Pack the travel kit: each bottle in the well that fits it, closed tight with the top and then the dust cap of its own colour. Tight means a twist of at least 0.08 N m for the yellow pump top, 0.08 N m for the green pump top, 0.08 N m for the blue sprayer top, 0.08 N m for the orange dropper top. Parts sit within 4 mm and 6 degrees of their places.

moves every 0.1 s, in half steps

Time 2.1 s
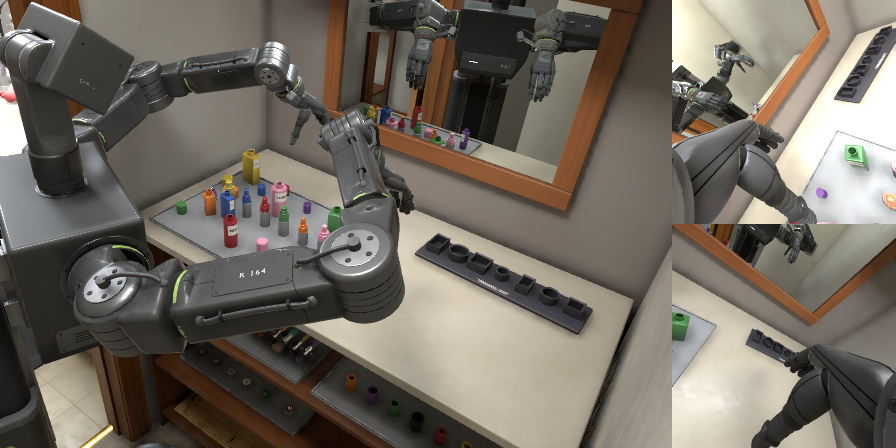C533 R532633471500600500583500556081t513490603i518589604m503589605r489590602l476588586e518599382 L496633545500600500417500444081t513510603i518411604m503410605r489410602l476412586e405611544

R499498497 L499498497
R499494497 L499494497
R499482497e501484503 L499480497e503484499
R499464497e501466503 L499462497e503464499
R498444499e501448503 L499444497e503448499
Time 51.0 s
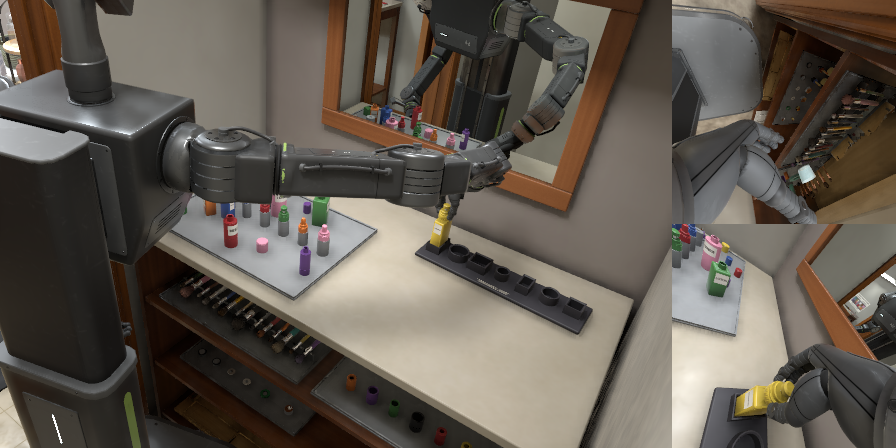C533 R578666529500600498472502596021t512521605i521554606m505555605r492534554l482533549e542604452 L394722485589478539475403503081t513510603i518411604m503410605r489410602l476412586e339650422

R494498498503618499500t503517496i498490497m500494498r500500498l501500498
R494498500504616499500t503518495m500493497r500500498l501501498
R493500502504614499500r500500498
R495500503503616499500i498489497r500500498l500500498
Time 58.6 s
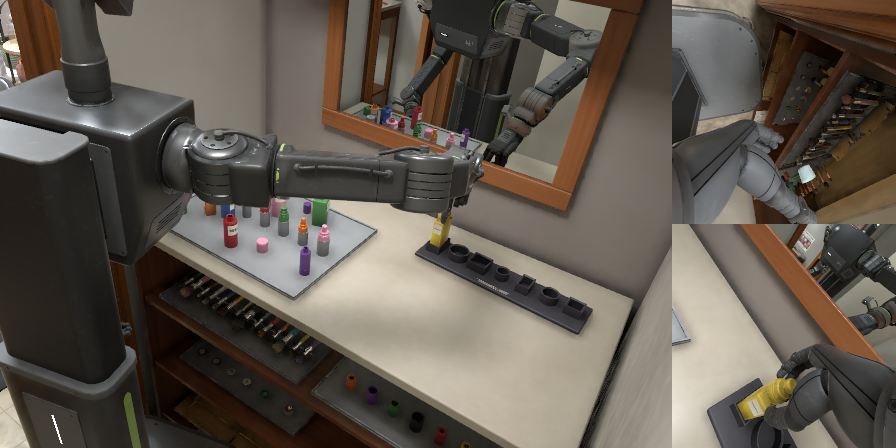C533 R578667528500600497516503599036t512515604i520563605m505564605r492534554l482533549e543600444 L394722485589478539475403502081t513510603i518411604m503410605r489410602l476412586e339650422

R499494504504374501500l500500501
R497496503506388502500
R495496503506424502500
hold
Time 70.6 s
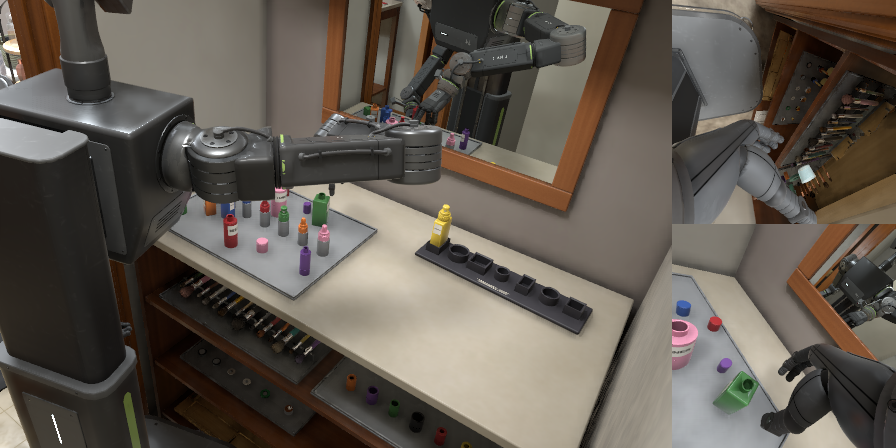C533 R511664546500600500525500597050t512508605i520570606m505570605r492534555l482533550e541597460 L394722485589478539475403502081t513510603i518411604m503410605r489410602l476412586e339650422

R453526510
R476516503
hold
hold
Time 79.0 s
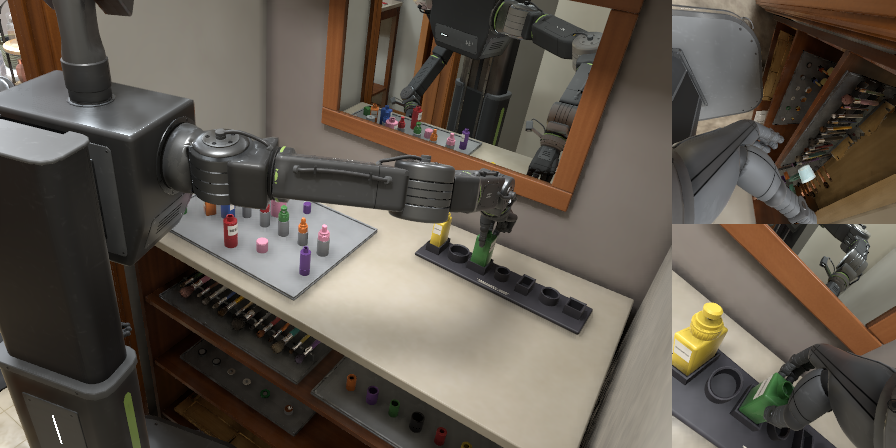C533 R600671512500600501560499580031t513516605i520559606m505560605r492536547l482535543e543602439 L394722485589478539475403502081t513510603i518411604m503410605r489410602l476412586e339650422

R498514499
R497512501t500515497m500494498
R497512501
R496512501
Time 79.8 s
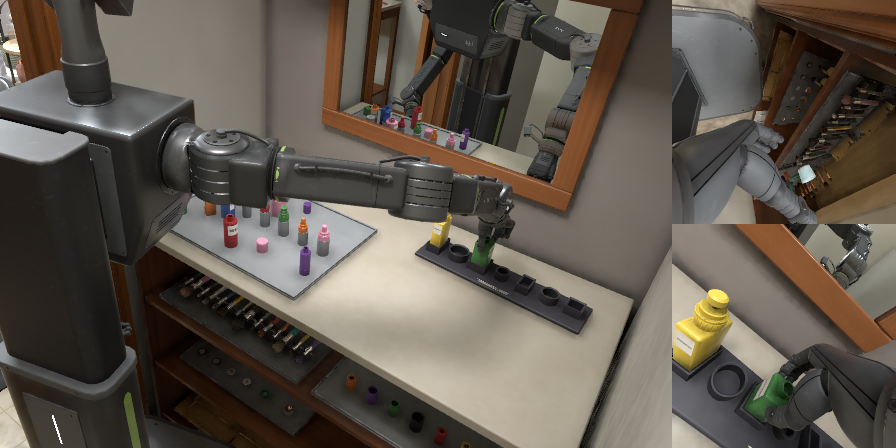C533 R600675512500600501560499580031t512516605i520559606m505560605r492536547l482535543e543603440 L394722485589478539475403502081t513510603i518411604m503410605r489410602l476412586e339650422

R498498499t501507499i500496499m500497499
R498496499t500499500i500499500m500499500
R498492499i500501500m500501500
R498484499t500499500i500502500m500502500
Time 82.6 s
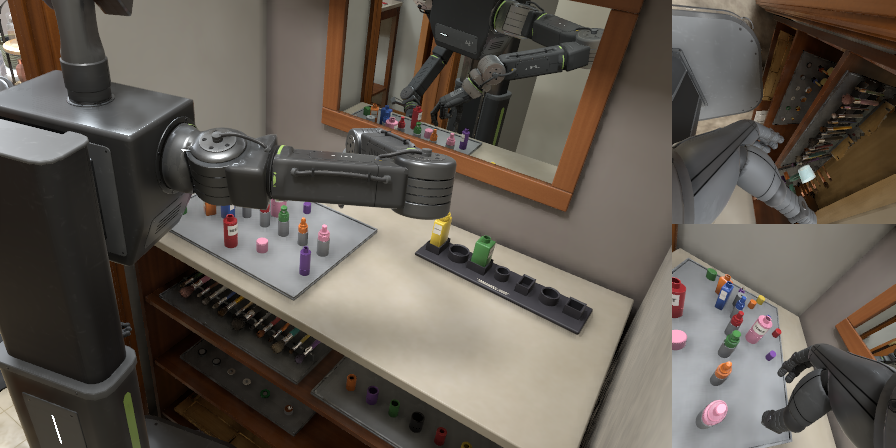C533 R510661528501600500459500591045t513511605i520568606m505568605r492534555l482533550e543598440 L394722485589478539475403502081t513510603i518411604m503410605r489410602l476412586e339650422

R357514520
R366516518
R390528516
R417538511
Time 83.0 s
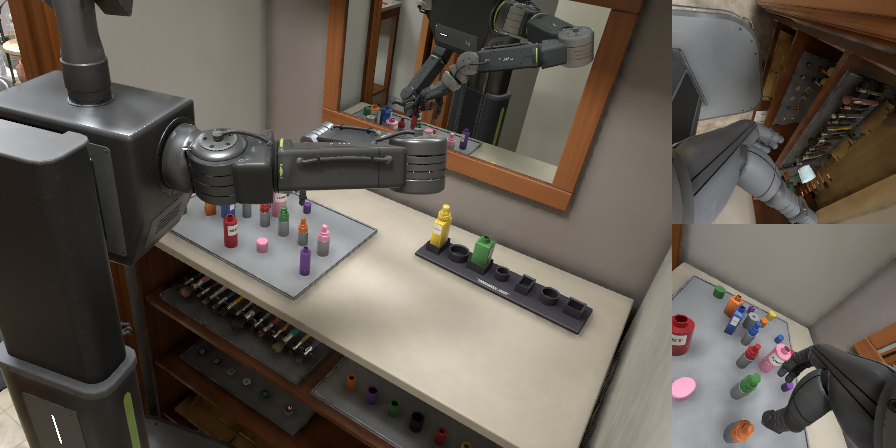C533 R491664531501600500459501591045t513511605i520568606m505568605r492534555l482533550e542597454 L394722485589478539475403503081t513510603i518411604m503410605r489410602l476412586e339650422

R450534505
hold
hold
hold
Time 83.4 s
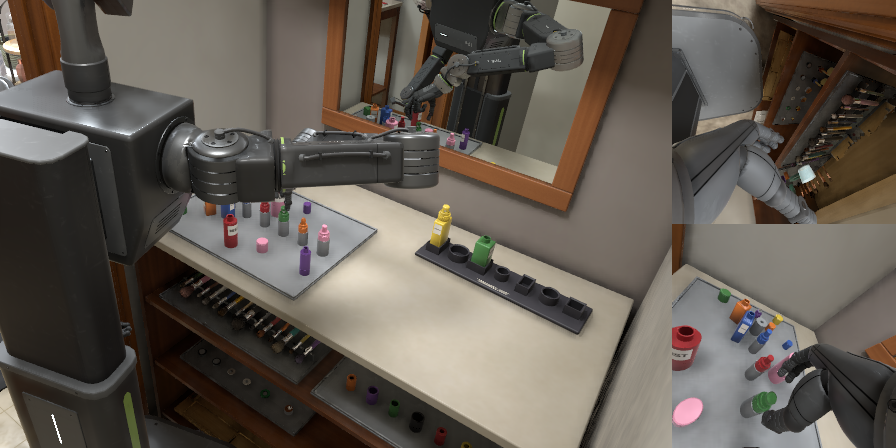C533 R482669532500600500459500591045t513511605i520568606m505568605r492534555l482533550e541600460 L394722485589478539475403503081t513510603i518411604m503410605r489410602l476412586e339650422

hold
R500500500
hold
hold
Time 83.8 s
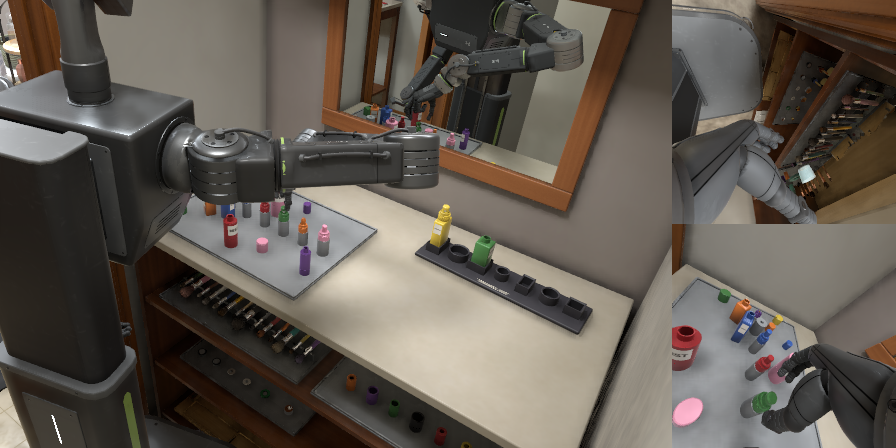C533 R482669532500600500459500591045t513511605i520568606m505568605r492534555l482533550e541600460 L394722485589478539475403503081t513510603i518411604m503410605r489410602l476412586e339650422

R501502498
hold
hold
R500500500
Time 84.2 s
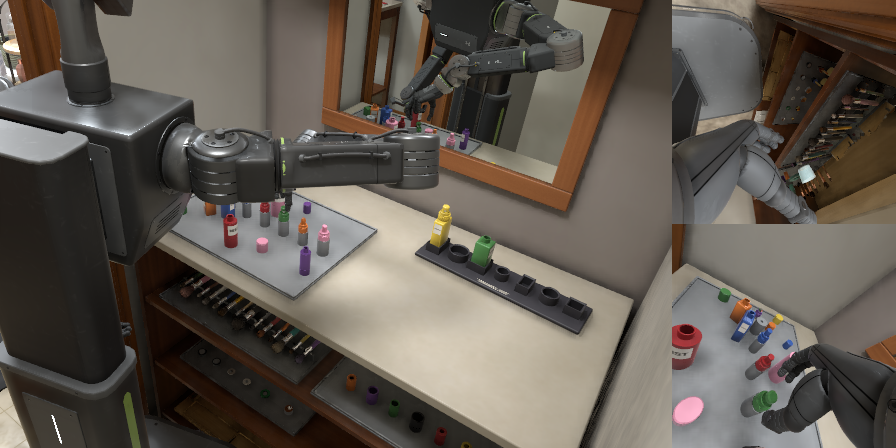C533 R482669532500600500459500591045t513511605i520568606m505568605r492534555l482533550e541600460 L394722485589478539475403502081t513510603i518411604m503410605r489410602l476412586e339650422

hold
R500498500
hold
R500504500t500501500i500498500m500499500
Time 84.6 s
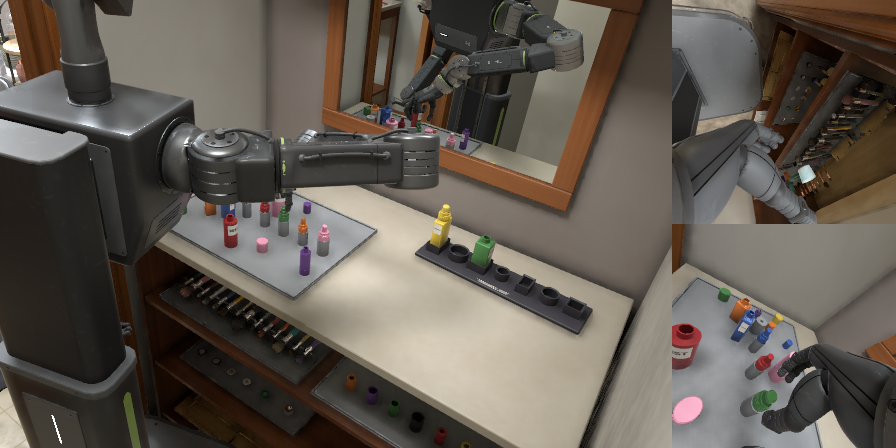C533 R483669532500600500459500591045t513511605i520568606m505568605r492534555l482533550e541600460 L394722485589478539475403503081t513510603i518411604m503410605r489410602l476412586e339650422

R499514502t500506499i500496499m500497499l500500499
R499526502t500502500i500498500m500498500l501500500
R499540502t500503500i500498500m500498500
R498544499t500499500i500501500l500500501
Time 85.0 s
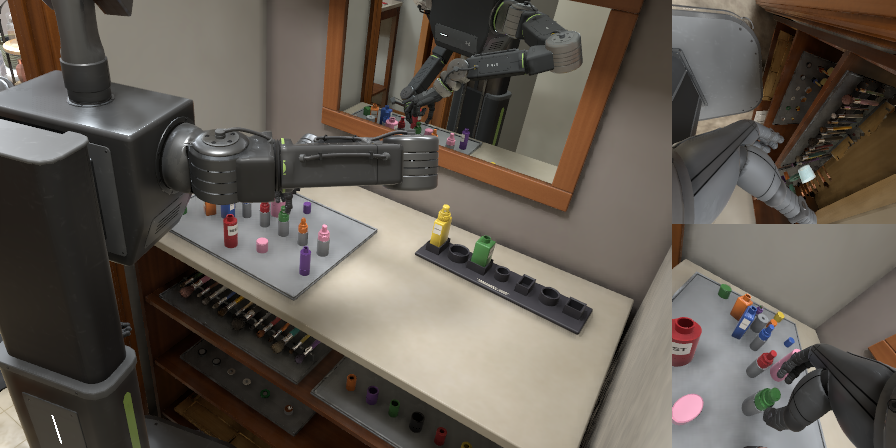C533 R483673533500600500459500591039t513514604i520565606m505566605r492534555l483533550e540601461 L394722485589478539475403503081t513510603i518411604m503410605r489410602l476412586e339650422

R498544499
R498532499
hold
R499508497i500499500
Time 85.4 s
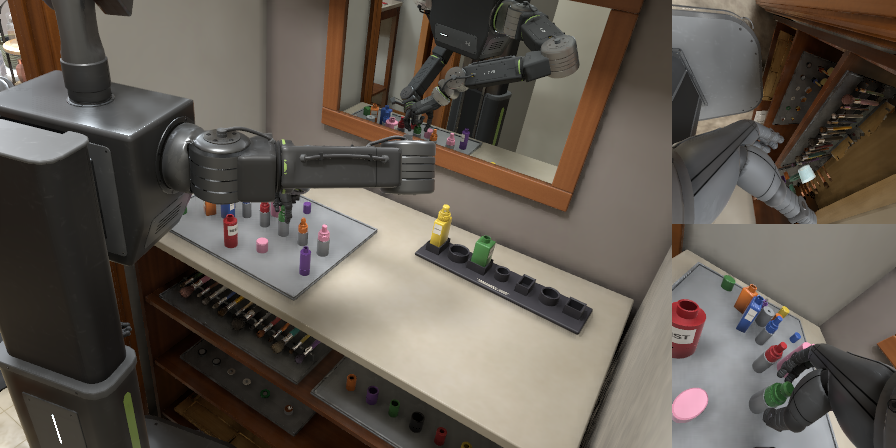C533 R483679533500600500459500591040t513513604i520566605m505565605r492534555l482533550e540604462 L394722485589478539475403503081t513510603i518411604m503410605r489410602l476412586e339650422

hold
hold
hold
R498498499
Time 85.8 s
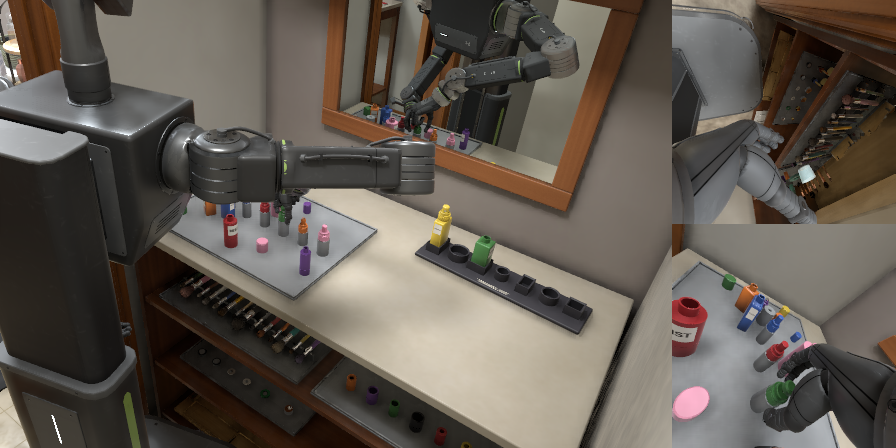C533 R483679533500600500459500591040t513513604i520565605m505565605r492534555l482533550e540605462 L394722485589478539475403503081t513510603i518411604m503410605r489410602l476412586e339650422

hold
hold
R496496499
hold
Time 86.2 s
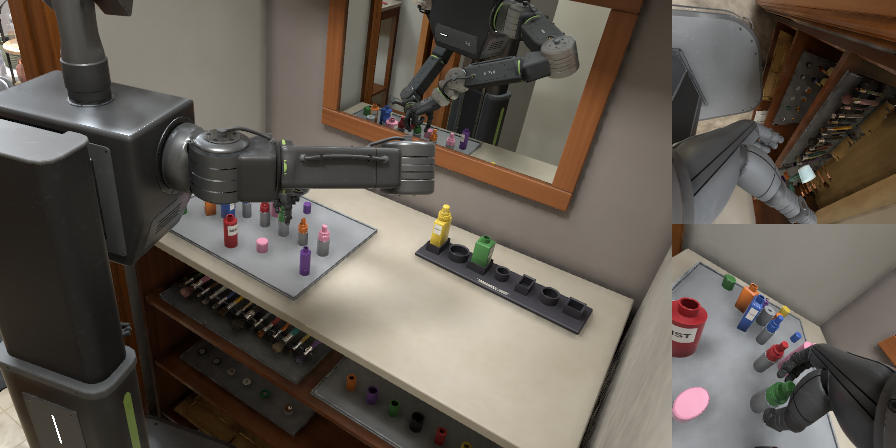C533 R483679533500600500459500591039t513513604i520565605m505565605r492534555l482533550e540605462 L394722485589478539475403503081t513510603i518411604m503410605r489410602l476412586e339650422

hold
hold
hold
Rt500505500i500495500m500495500
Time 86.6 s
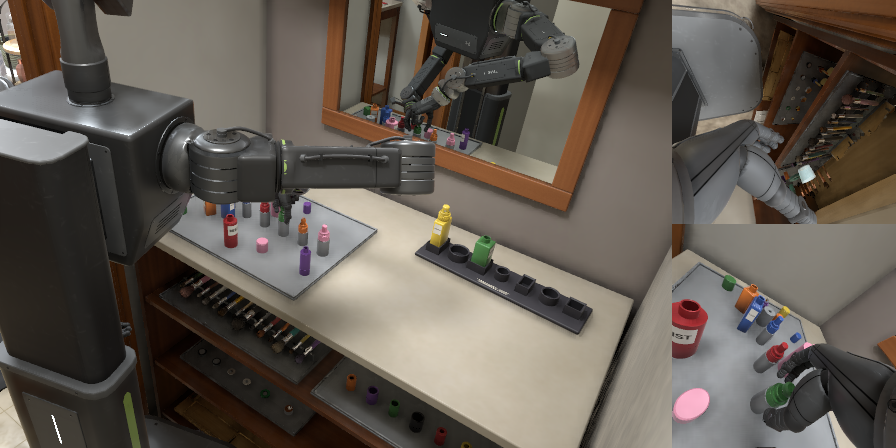C533 R482679532500600500459500591039t513513604i520565605m505565605r492534555l482533550e540605462 L394722485589478539475403503081t513510603i518411604m503410605r489410602l476412586e339650422

hold
Ri500494500m500495500
Rt500504500i500494500m500495500
Rt500504500i500494500m500495500
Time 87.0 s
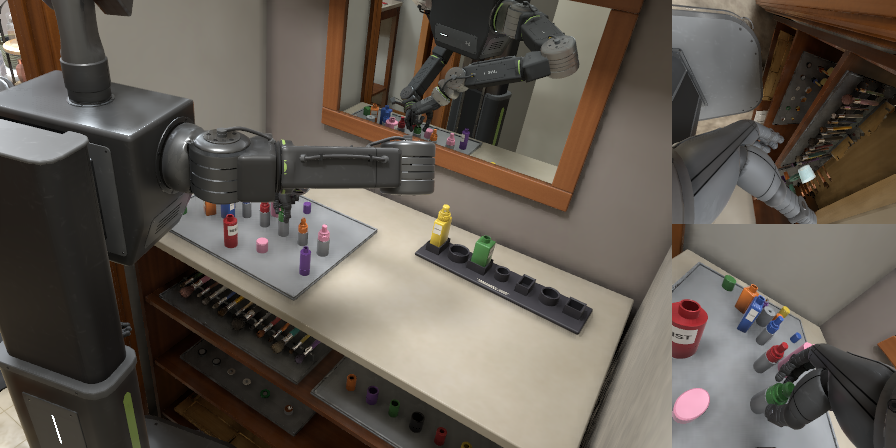C533 R482679532500600500459500591028t513518604i520558606m505559605r492534555l482533550e540605462 L394722485589478539475403503081t513510603i518411604m503410605r489410602l476412586e339650422

Rt500504500i500494500m500495500
Rt500504500i500494500m500495500
Rt500499500i500494500m500495500
R500486500t500503499i499497499m500499499
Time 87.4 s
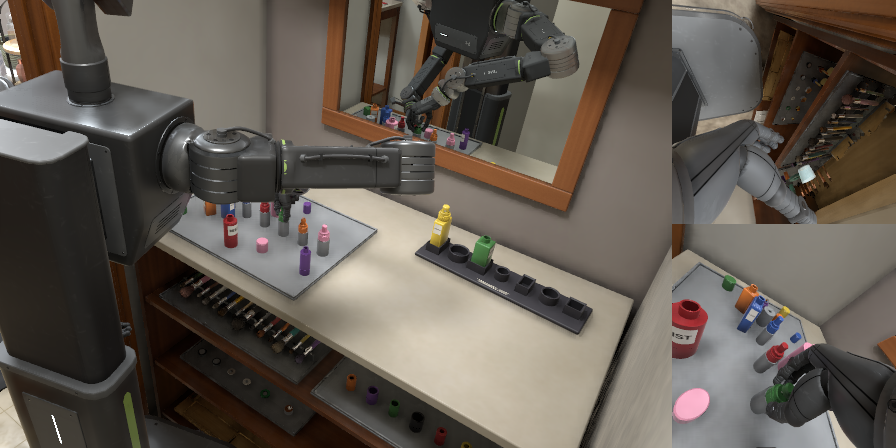C533 R482679532500600500459500591021t513520605i521552606m505554606r492534555l482533550e540605462 L394722485589478539475403503081t513510603i518411604m503410605r489410602l476412586e339650422

R501464498t501511497i499496498m500497498r500500499l500500498e505476491
R501436496t501518495i499495497m500496497r500500497l501500498
R500414494500502500500t501518495i499493497m500494497
R502394494500506500500t501516496i498492498m500492498r500500498l501500498
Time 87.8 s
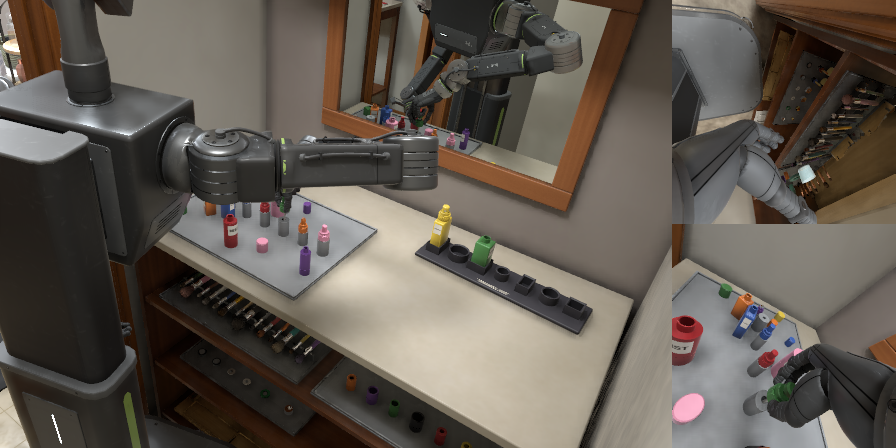C533 R483671532500600500459500591018t513523604i521552605m505554605r492534553l482533548e541600460 L394722485589478539475403503081t513510603i518411604m503410605r489410602l476412586e339650422

R506376495500510500500m500492497r500500498
R518366497499512502500r500500498l500500498
R534364500499514502500i499491497r500500498l500500498e504454455
R554374496498514499500
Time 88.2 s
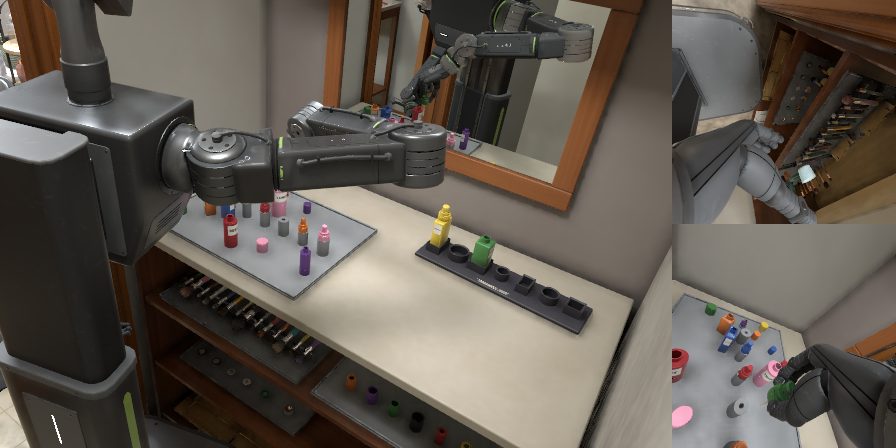C533 R485650532500600501465499594018t513523604i520551606m505554605r492534551l482533546e542594453 L394722485589478539475403502081t513510603i518411604m503410605r489410602l476412586e339650422

R573388488498514499500i499492497r500500498l500501498
R596412482498516499500
R615436480500516500500
R628460480500516500500r500501499l500501499
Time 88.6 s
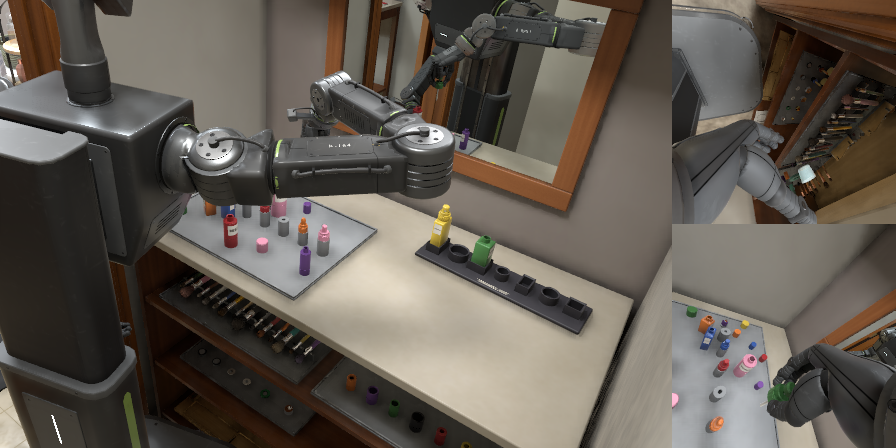C533 R497635530500600500472500596017t513523604i520550605m505554605r492534549l482534544e542592442 L394722485589478539475403502081t513510603i518411604m503410605r489410602l476412586e339650422

R636476482500514500500
R641486480498514499500
R646490477499514497500i498494498r499501499l500501499
R646490475499516497500
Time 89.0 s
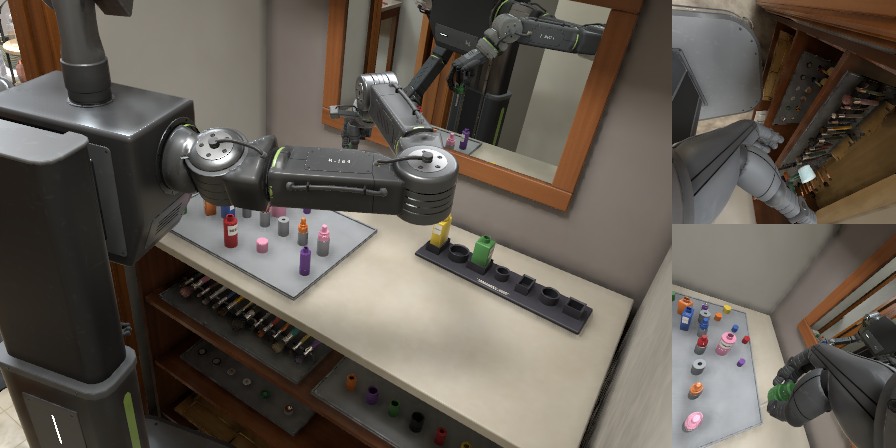C533 R522631526499600500481500598017t513523604i520550605m505554605r492535548l482535543e542596431 L394722485589478539475403502081t513510603i518411604m503410605r489410602l476412586e339650422

R646492475501516498500
R646492475501516498500
R646492475501516498500
R644490476499516497500
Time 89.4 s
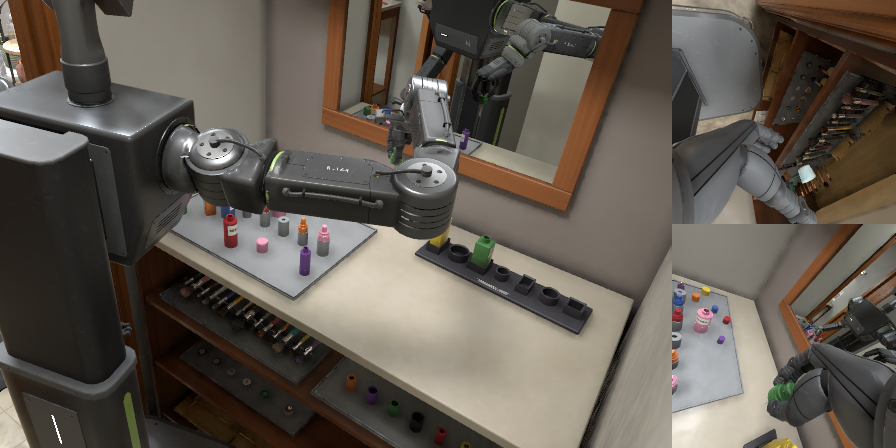C533 R545630522499600501489499599017t513523604i520551605m505554605r491536547l482536543e541598427 L394722485589478539475403502081t513510603i518411604m503410605r489410602l476412586e339650422

R642490476499516497500
R639492477499516497500
R639496479499516497500
R640502481499516497500e504482539
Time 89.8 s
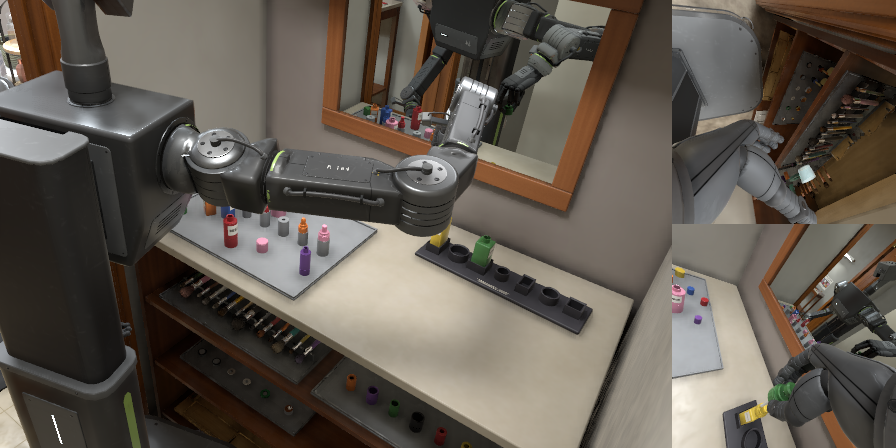C533 R568628518499600501498499600017t513523604i520551605m505554605r491536547l482536543e542597429 L394722485589478539475403502081t513510603i518411604m503410605r489410602l476412586e339650422

R640514481499516497500e503478549
R634534480499516497500
R620560477499516497500
R597586478499514496500
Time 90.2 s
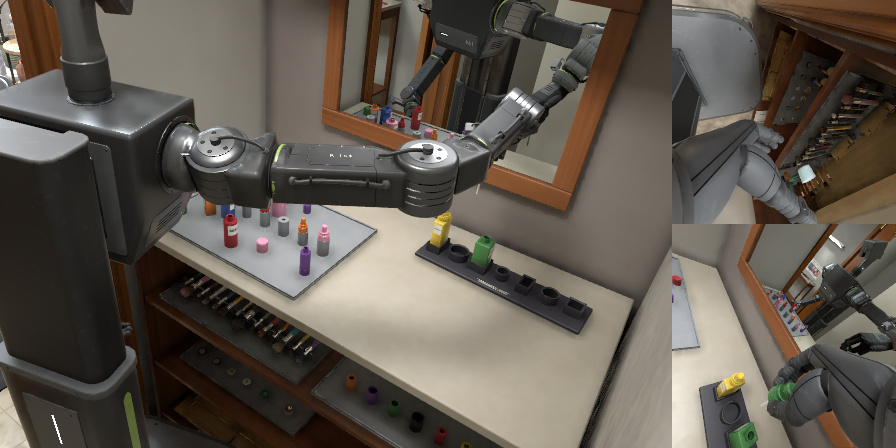C533 R590633515498600500506500600017t513523604i520551605m505554605r491536547l482536543e543595437 L394722485589478539475403502081t513510603i518411604m503410605r489410602l476412586e339650422

R571608481
R545614485
R524604491
R508578496
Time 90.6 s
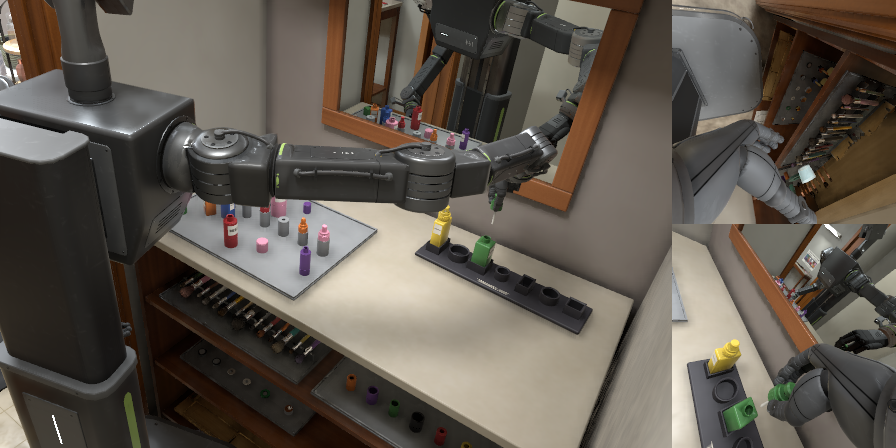C533 R600650512499600500509500600017t513523604i520551605m505554605r491536547l482536543e543598443 L394722485589478539475403502081t513510603i518411604m503410605r489410602l476412586e339650422

R501546498501502498500
hold
hold
hold
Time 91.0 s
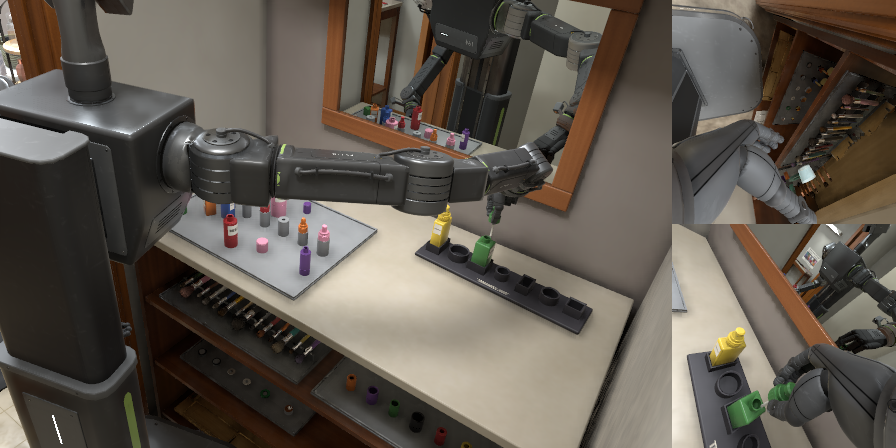C533 R600656512500600500510500599017t513523604i520551605m505554605r491536547l482536543e543600444 L394722485589478539475403502081t513510603i518411604m503410605r489410602l476412586e339650422

hold
R494500498505500504500
R493506496508500507500
R493524496508500507500
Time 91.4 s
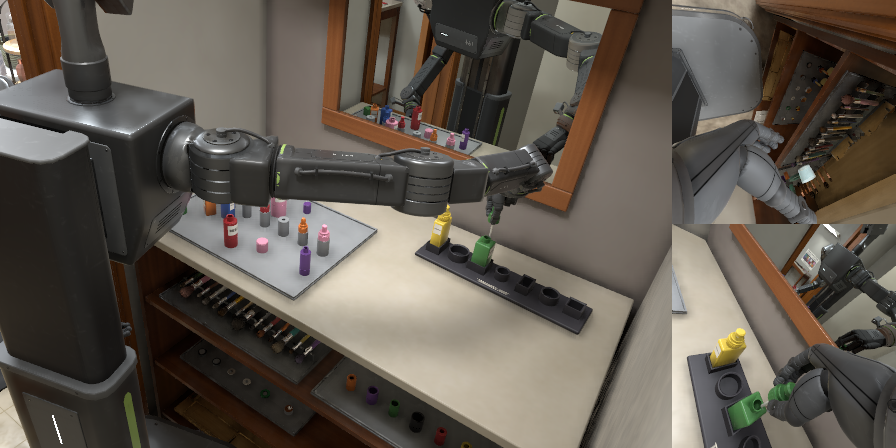C533 R600656512499600502510498599017t513523604i520551605m505554605r491536547l482536543e543601443 L394722485589478539475403502081t513510603i518411604m503410605r489410602l476412586e339650422

R495540494
R497552497
R499548497
R498534499
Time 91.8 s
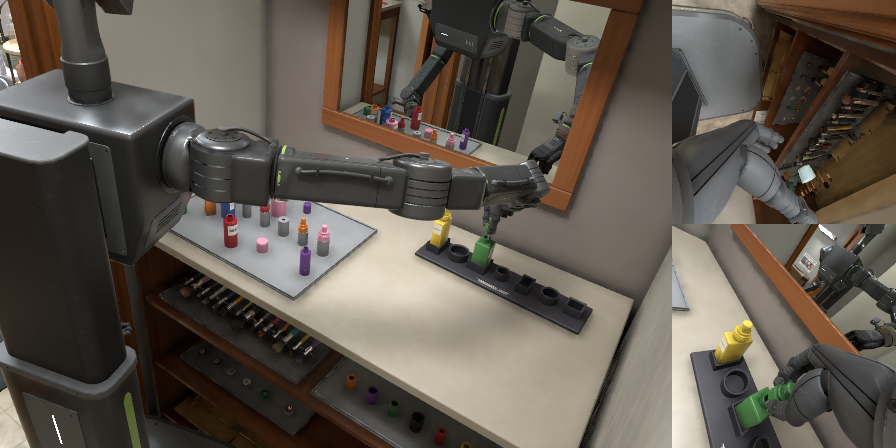C533 R599664512497600505510496599017t513523604i520551605m505554605r491536547l482536543e543604445 L394722485589478539475403502081t513510603i518411604m503410605r489410602l476412586e339650422

hold
hold
hold
hold
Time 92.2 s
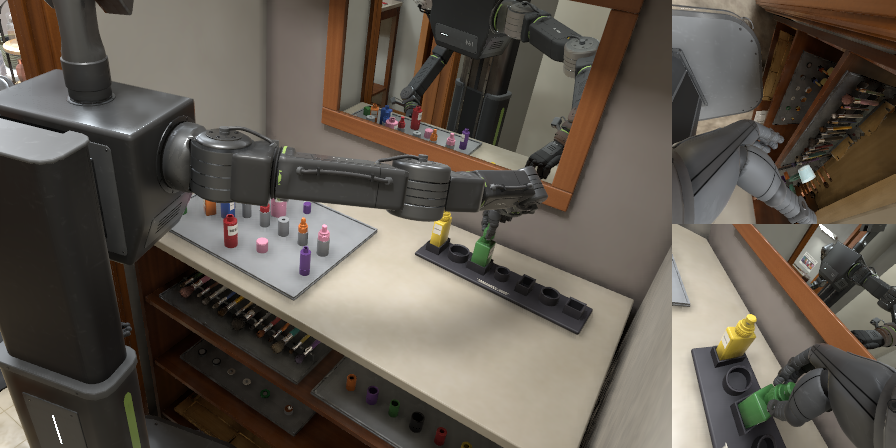C533 R599666512497600505510496599017t513523604i520551605m505554605r491536547l482536543e543605445 L394722485589478539475403502081t513510603i518411604m503410605r489410602l476412586e339650422

hold
R496500501
R496502501
R496506501
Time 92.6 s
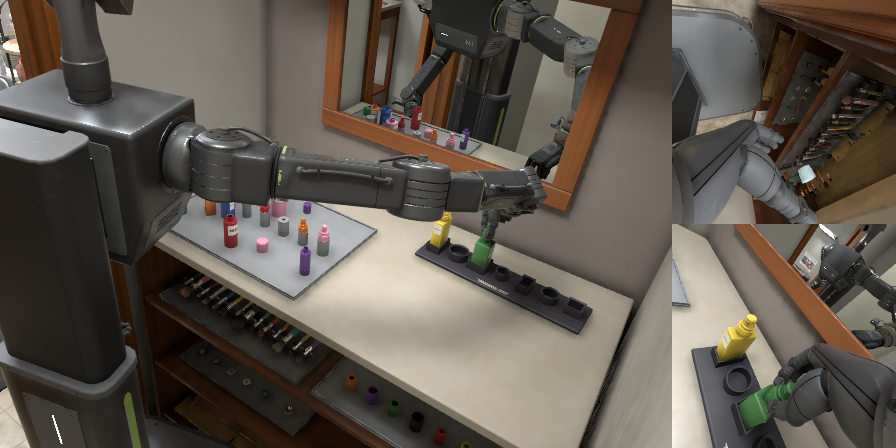C533 R599666512497600505510496599017t513523604i520551605m505554605r491536547l482536543e543605445 L394722485589478539475403502081t513510603i518411604m503410605r489410602l476412586e339650422

R497508501
R497510501
R497510501
R497510501
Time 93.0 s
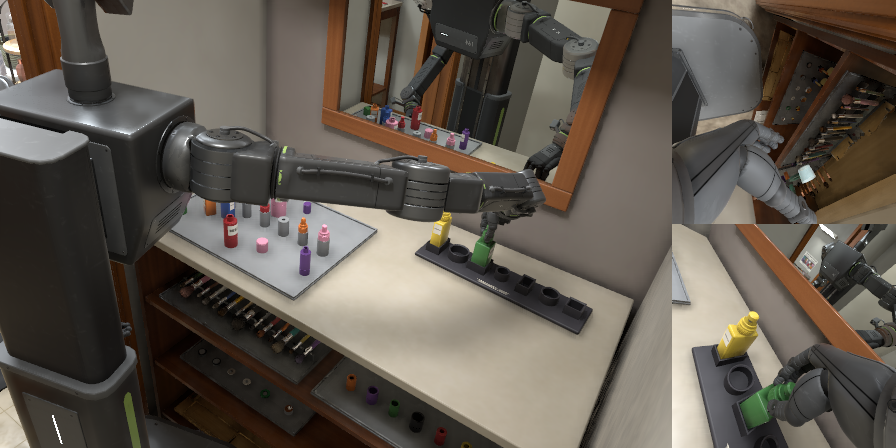C533 R599668512497600505510496599017t513523604i520551605m505554605r491536547l482536543e542606446 L394722485589478539475403502081t513510603i518411604m503410605r489410602l476412586e339650422

R497506501
hold
R498498499
R498498499
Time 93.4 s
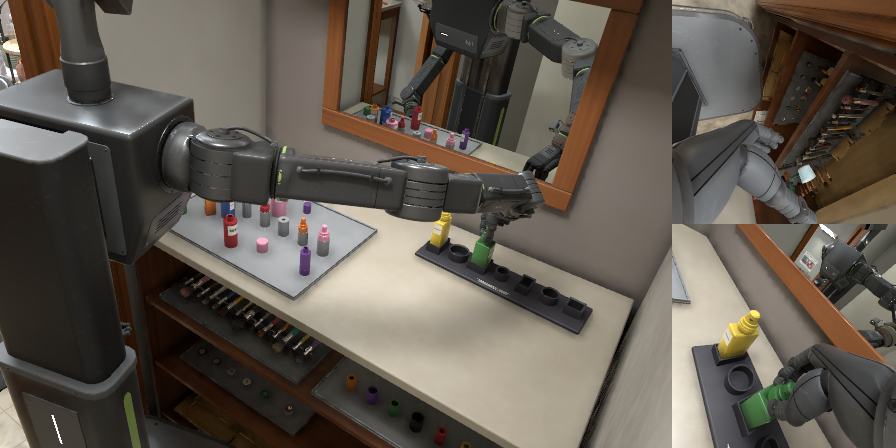C533 R599669512497600505510496599017t513523604i520551605m505554605r491536547l482536543e542606447 L394722485589478539475403502081t513510603i518411604m503410605r489410602l476412586e339650422

hold
Ri500495498m499491497
hold
hold
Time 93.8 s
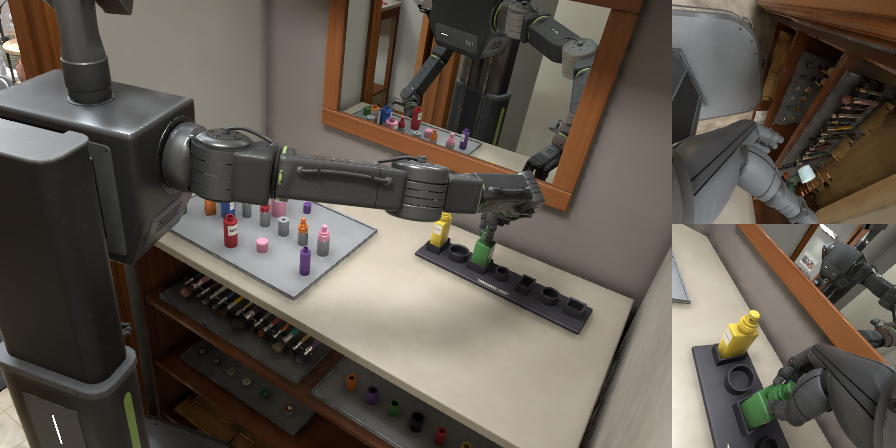C533 R599669512497600504510496599017t513523604i520550605m505554605r491536547l482536543e542606446 L394722485589478539475403502081t513510603i518411604m503410605r489410602l476412586e339650422

R498500499500522500500
R498500499498544499500
R496502499498570499500
R496502501500584500500
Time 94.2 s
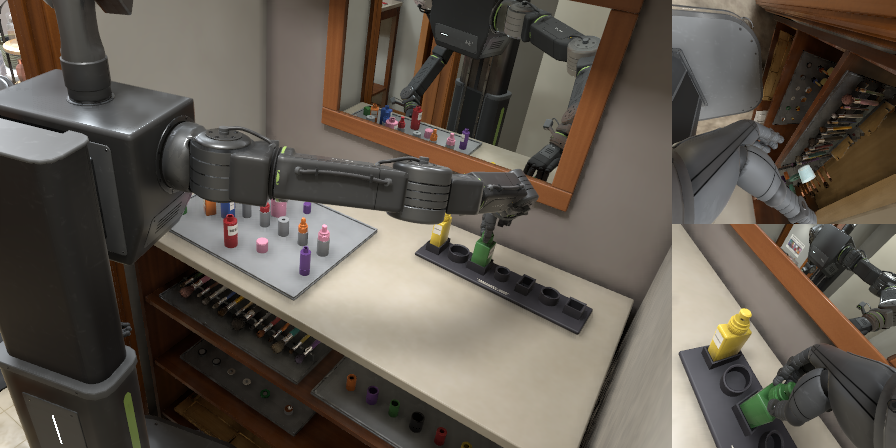C533 R599669512498600503529497596016t513523604i521550605m504554605r491536547l482536543e543604441 L394722485589478539475403502081t513510603i518411604m503410605r489410602l476412586e339650422

R495502503502592501500
R496502505503596499500
R499502504503600499500
R501500504501610498500
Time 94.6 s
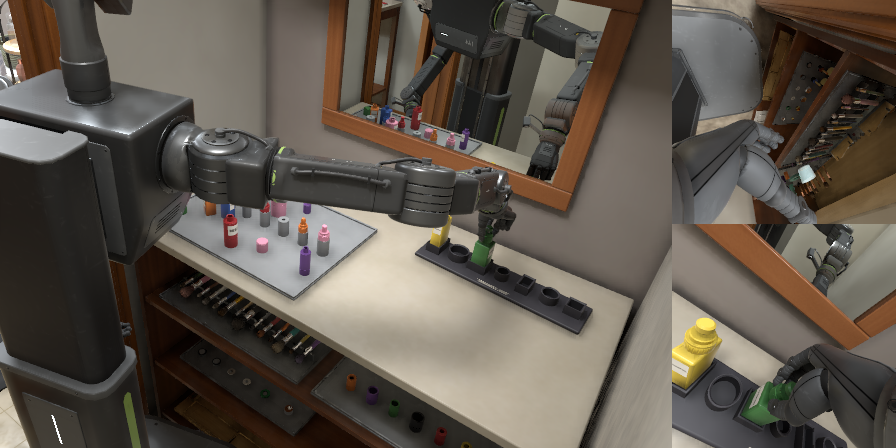C533 R599669512499600505573498568016t513524604i521550605m504555605r491536547l482536543e543601436 L394722485589478539475403502081t513510603i518411604m503410605r489410602l476412586e339650422

R503500503501622496500
R503502503499634496500e502492580
R503502503499640496500
R504500501499642497500
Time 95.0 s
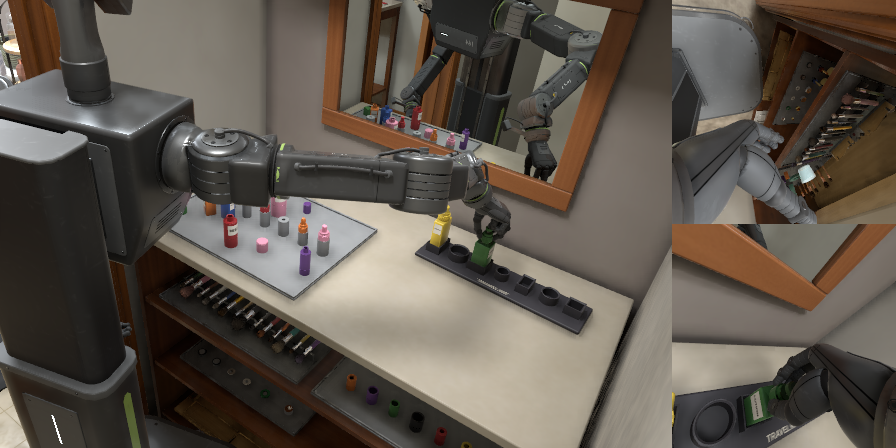C533 R600669513503600505600497504016t513524604i521550605m504555605r491536547l482536543e543600446 L394722485589478539475403502081t513510603i518411604m503410605r489410602l476412586e339650422

R504500501497642497500
R500502500496622499500
R496502501496582499500
hold
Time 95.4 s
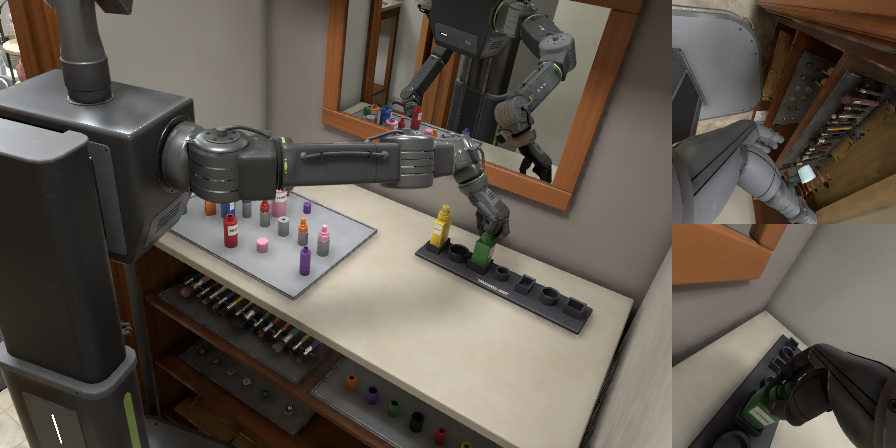C533 R601669513506600502582496444016t513524604i521550605m504555605r491536547l482536543e539603466 L394722485589478539475403503081t513510603i518411604m503410605r489410602l476412586e339650422

hold
hold
hold
R496500501498492499500t500511497i499497500m500492497e502490494
